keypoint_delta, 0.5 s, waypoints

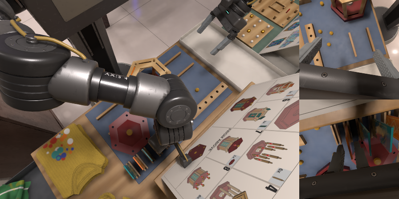R 45 561 72, 0 100 0, -74 0 -67, 22. L 210 473 420, -50 83 -24, -26 13 96, 110. Base. Camera 703, -1 93 36, 100 1 0

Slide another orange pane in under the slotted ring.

R500499500484500485517500514 L500500500 B500500500
